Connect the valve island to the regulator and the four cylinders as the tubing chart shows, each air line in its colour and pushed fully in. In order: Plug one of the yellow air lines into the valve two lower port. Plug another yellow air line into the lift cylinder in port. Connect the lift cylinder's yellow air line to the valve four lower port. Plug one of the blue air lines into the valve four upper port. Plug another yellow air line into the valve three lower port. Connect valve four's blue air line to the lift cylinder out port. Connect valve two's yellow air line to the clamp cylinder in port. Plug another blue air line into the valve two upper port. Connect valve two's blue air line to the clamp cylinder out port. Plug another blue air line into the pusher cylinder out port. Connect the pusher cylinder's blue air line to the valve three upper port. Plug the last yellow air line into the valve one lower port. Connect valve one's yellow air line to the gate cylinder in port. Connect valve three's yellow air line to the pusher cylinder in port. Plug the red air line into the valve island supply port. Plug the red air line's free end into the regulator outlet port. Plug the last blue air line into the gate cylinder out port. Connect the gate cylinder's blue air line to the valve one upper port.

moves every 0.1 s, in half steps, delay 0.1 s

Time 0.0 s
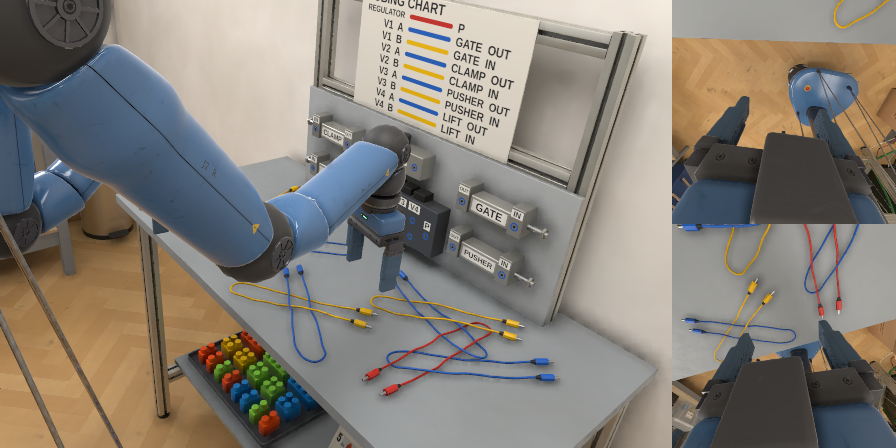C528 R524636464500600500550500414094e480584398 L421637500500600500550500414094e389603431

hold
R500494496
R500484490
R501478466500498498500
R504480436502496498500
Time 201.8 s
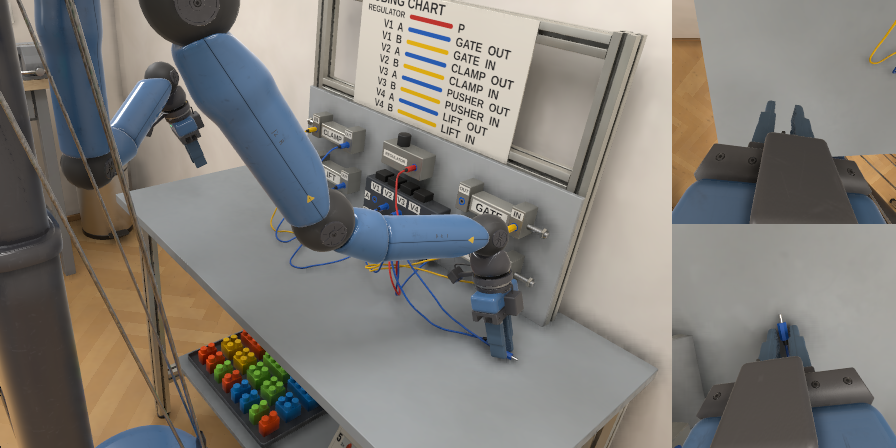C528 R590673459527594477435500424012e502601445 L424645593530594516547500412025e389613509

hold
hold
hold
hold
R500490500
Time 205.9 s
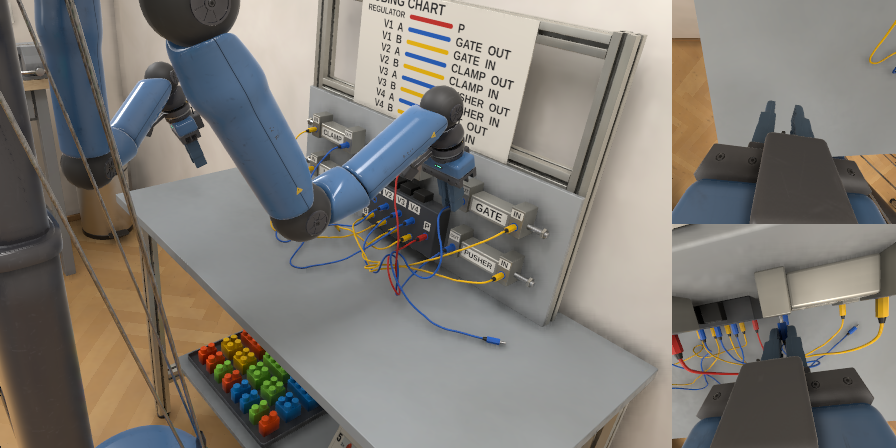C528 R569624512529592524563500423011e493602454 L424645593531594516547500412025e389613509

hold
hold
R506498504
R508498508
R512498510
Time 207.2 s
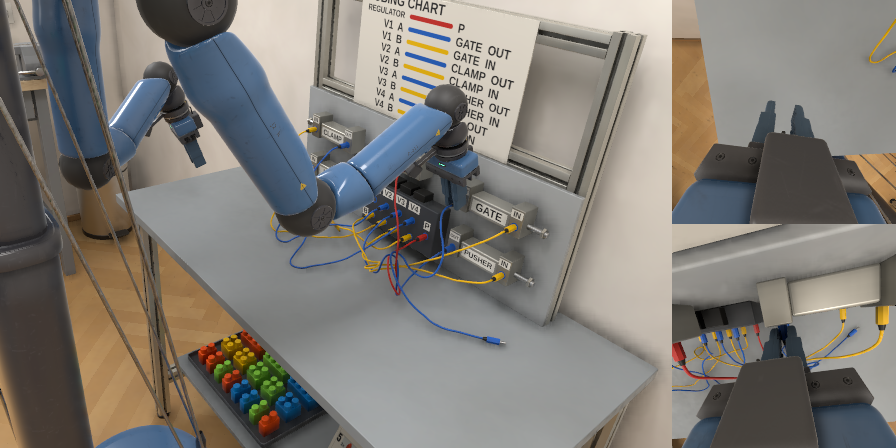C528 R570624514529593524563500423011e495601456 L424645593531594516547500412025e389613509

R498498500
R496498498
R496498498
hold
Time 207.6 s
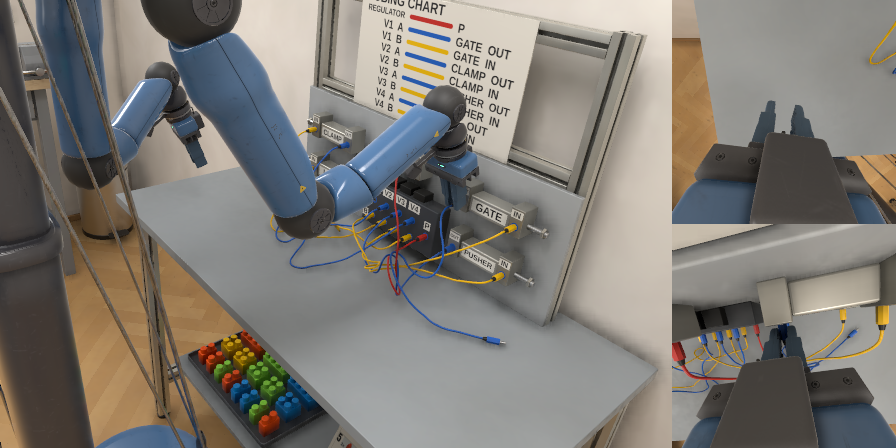C528 R570624514530592525563500423011e494602455 L424645593530594516547500412025e389613509

R496498498
hold
R498498500
hold
R498498498
hold
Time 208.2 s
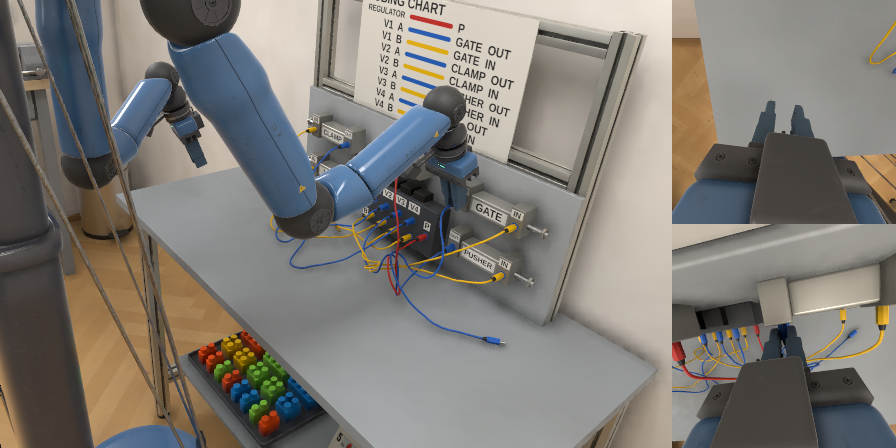C528 R570624514530592525563500423011e494602455 L424645593530594516547500412025e389613509

R498498500
hold
hold
hold
hold
R500498500500500500514
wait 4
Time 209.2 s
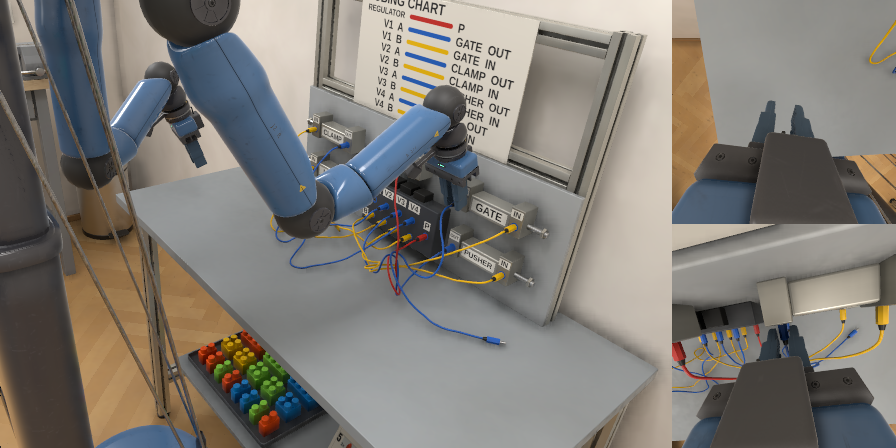C528 R570624514530592525563500423025e494602455 L424645593530594516547500412025e389613509

hold
R496496496
R492486492
R486476488
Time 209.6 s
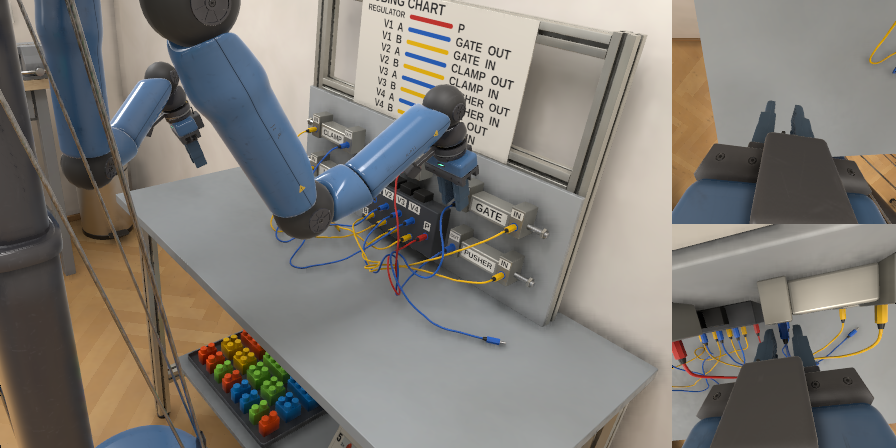C528 R570622513530592525563500423025e494602455 L424645593530594516547500412025e389613509

R483468481500504500500
R485466463500514500504
R492470436498532502500
R505480410498552504500
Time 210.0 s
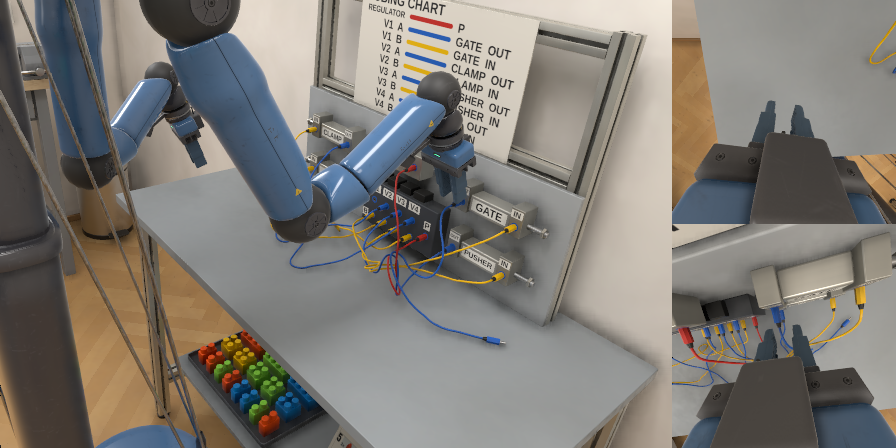C528 R567615504533592521553500415026e492603453 L424645593530594516547500412025e389613509

R520490391498570504500
R532500387498578504500
R541512397500576506500
R549526414500566504500
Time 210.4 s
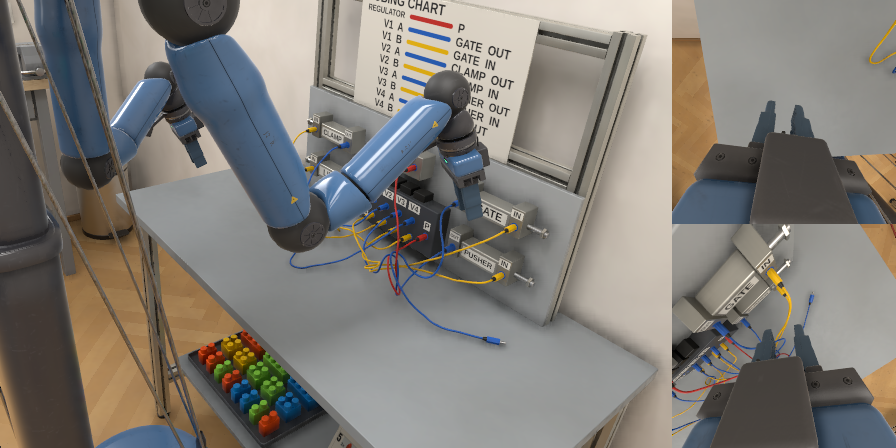C528 R572614483536593503508501400029e492604449 L424645593531594516547500412025e389613509

R552540434498548502500
R548556452498530502500
R541572467
R531586481
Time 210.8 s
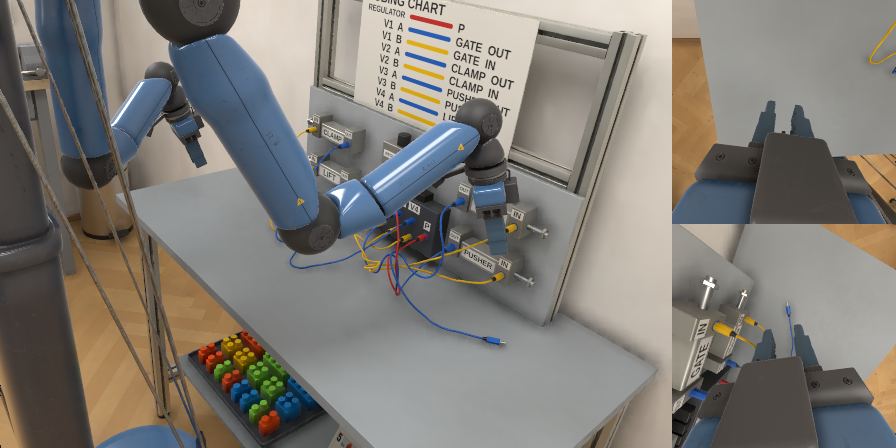C528 R583627469533594491475500403029e497603445 L424645593530594516547500412025e389613509

R522598489500500498500
R514600494
R506594498
R500580500
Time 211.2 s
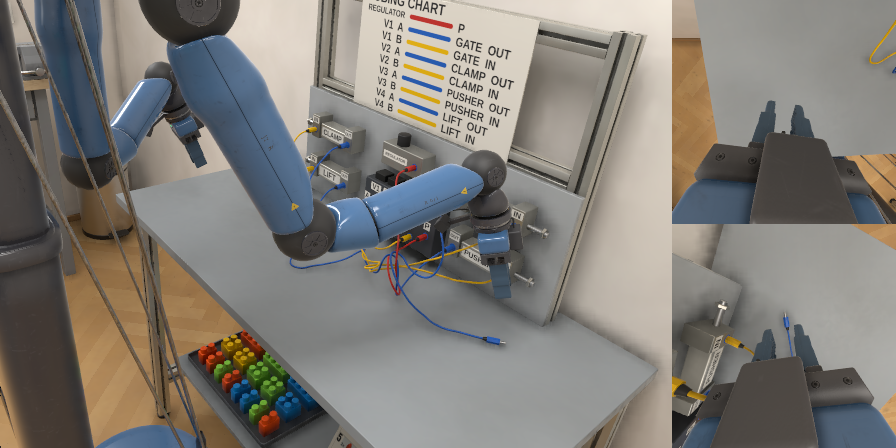C528 R587649467533594491475500403029e494605443 L424645593530594516547500412025e389613509

R500562500
R500546500
R498530500
R498516500
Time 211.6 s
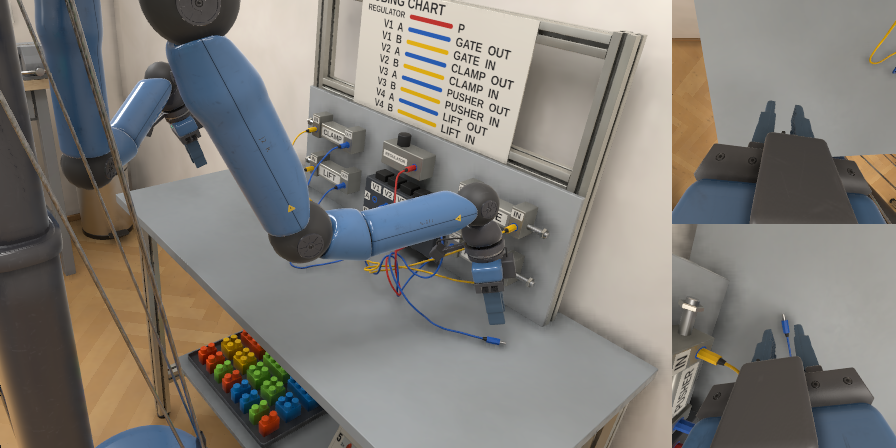C528 R587660467533594491475500403029e493605443 L424645593530594516547500412025e389613509

hold
hold
hold
R500510502
R500522502
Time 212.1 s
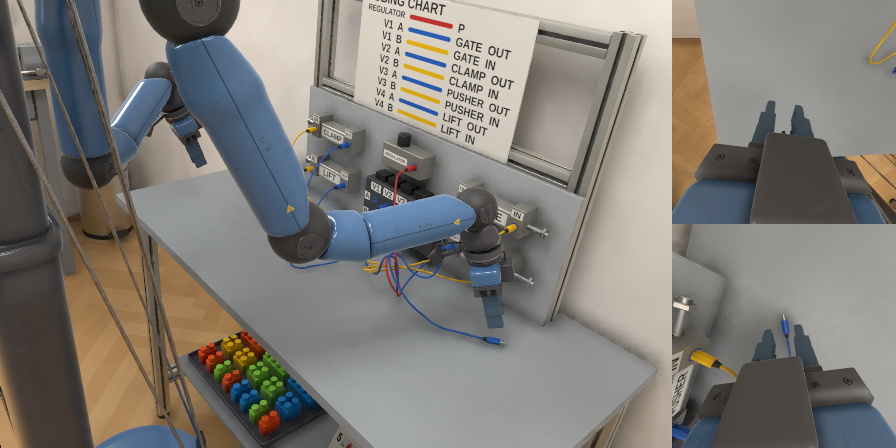C528 R587661467533594491475500403029e493605443 L424645593530594516547500412025e389613509

R500534500
R500542500
R500538500
R500530500
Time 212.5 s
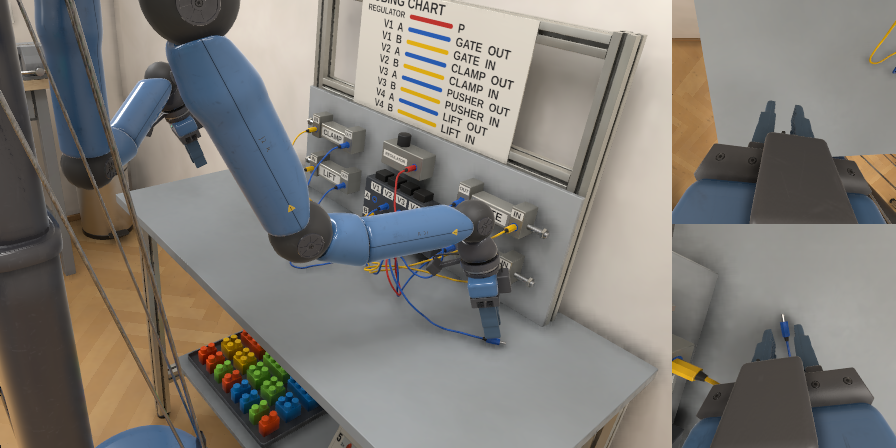C528 R587669468533594491475500403029e494605443 L424645593530594516547500412025e389613509

R500520500
R500512500
hold
R500502500500502502471
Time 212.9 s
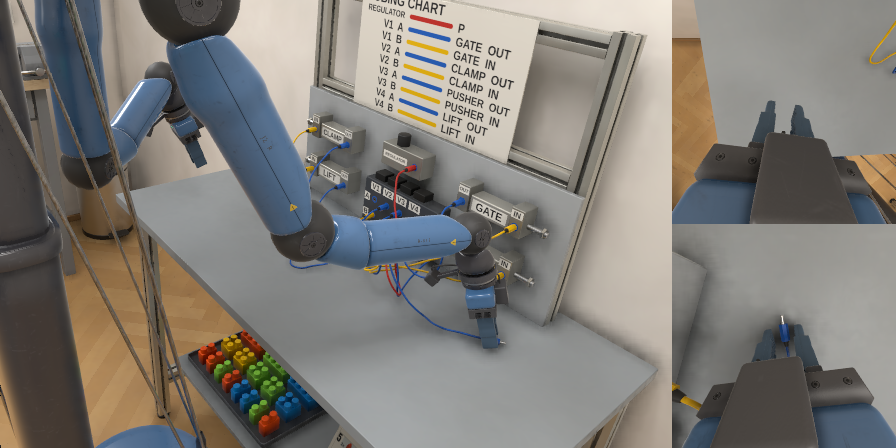C528 R587673468533594491475500403029e494605443 L424645593531594516547500412025e389613509

hold
R500502500500500500500
hold
hold
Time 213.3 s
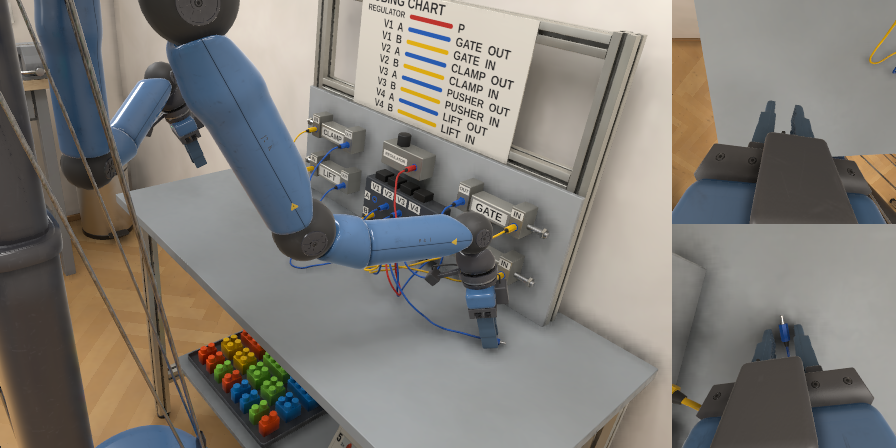C528 R587673468533594491475500403024e495604443 L424645593530594516547500412025e389613509

hold
hold
hold
hold
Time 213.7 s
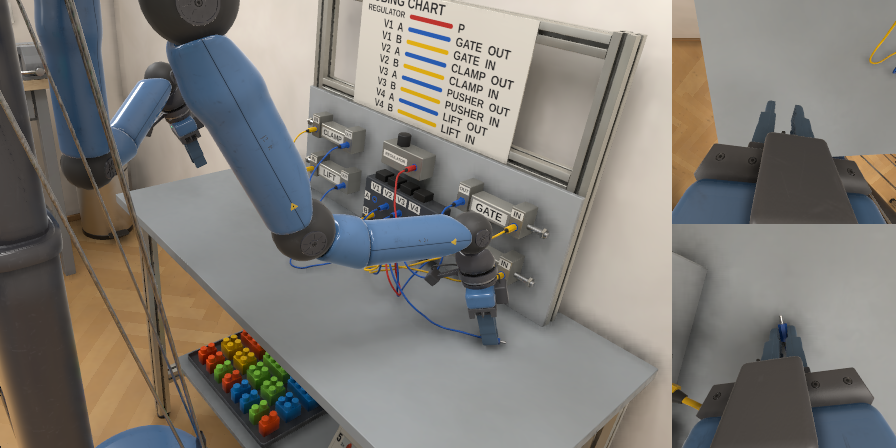C528 R587673468533594491475500403011e495604443 L424645593530594516547500412025e389613509

hold
R498490498
R498476498
R492452494
R478434489
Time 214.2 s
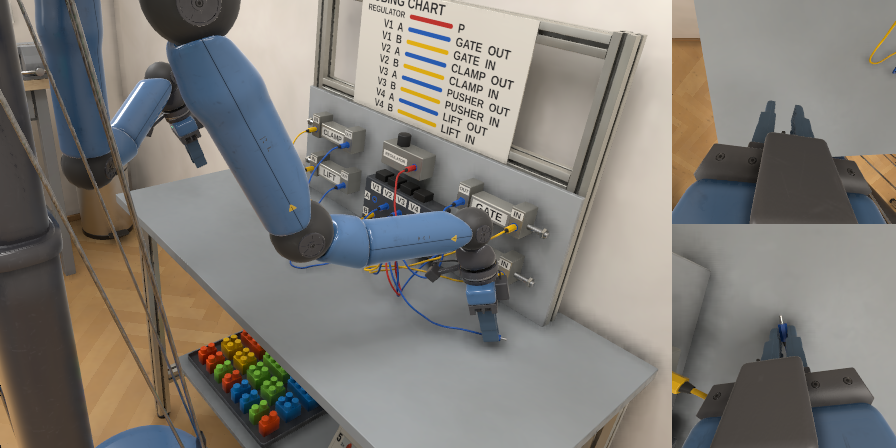C528 R586667467533594491475500403011e493605442 L424645593530594516547500412025e389613509

R456420487500494500500
R436412488500488500500
R420416497500480500500
R412426509500472502500
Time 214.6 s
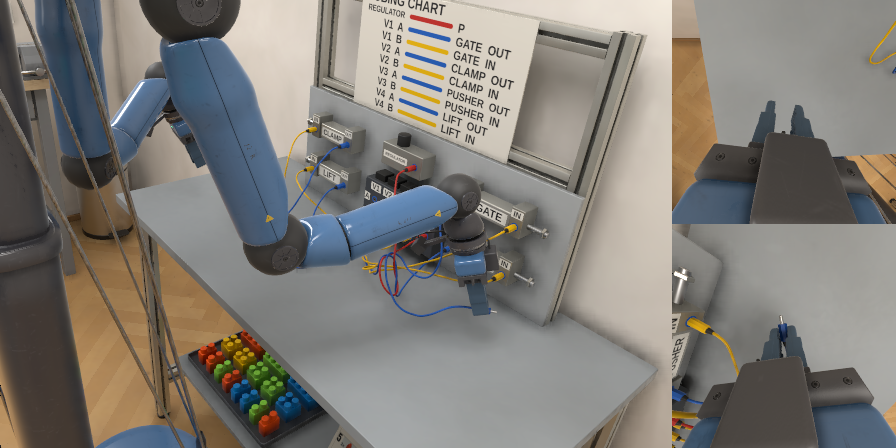C528 R576651465534594494481500402011e484609439 L424645593530594516547500412025e389613509

R405438527498466502500
R403448541498464502500
R402458555500462502500
R404468565502462500500
